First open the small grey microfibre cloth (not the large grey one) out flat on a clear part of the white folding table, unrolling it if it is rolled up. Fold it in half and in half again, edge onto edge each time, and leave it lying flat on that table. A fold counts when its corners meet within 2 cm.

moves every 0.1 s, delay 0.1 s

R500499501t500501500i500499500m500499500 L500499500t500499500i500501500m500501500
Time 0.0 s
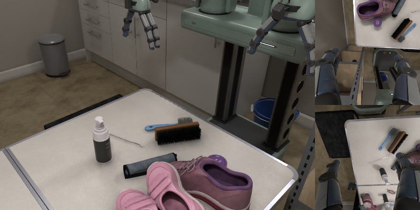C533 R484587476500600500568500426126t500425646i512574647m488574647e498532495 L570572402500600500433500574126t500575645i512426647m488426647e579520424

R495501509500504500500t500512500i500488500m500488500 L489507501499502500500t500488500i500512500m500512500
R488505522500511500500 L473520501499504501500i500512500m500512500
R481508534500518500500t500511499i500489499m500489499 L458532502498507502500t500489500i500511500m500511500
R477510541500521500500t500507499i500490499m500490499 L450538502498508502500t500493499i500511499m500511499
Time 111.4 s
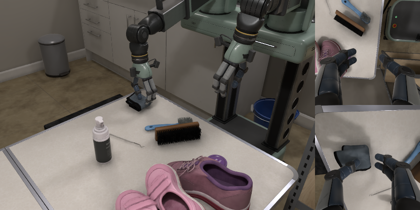C533 R486648483507599492567489427035t500474646i512525647m488525647e498582507 L551609434487599507574505567052t500536646i512466647m488466647e573551451

R498485503501505501500
R495485506503511502500
R493485508503517502500
R491486510504521502500
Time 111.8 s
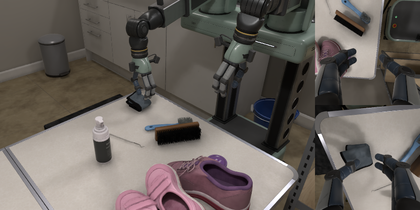C533 R485643484505600493562491422035t500474646i512525647m488525647e498578507 L551609434487599507574505567052t500536646i512466647m488466647e573551451

R490486511505523503500
R489486511505524503500
R490486510505523503500
R493490508504517502500
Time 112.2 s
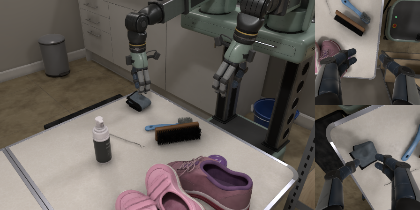C533 R482639488501600497541497409035t500474646i512525647m488525647e497575508 L551609434487599507574505567052t500536646i512466647m488466647e573551451

hold
hold
hold
hold
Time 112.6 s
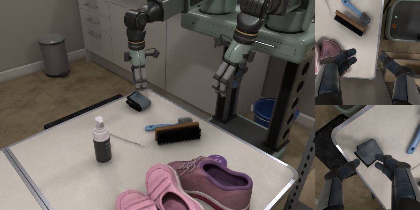C533 R481637489500600500530500405035t500474646i512525647m488525647e497573508 L551609434487599507574505567052t500536646i512466647m488466647e573551451

R500484502t500494500i500505500m500506500
R500468506t500482500i500517500m500518500
R500456512t500472500i500528500m500528500
R501452518
R501452526
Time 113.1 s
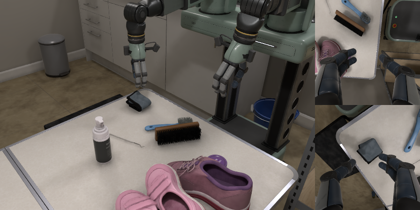C533 R481629491500600500530500405064t500459646i512539647m488540647e497567510 L551609434487599507574505567052t500536646i512466647m488466647e573551451

R501453534
R501454539
R502454541
R502454542
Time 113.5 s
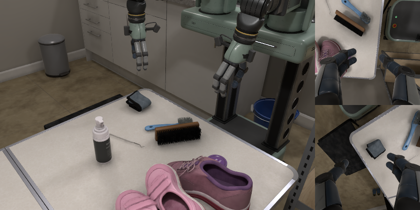C533 R481614500500600500530500405091t500445646i512553647m488553647e498555518 L551609434487599507574505567052t500536646i512466647m488466647e573551451

R502457539
R501469529
hold
R500493506
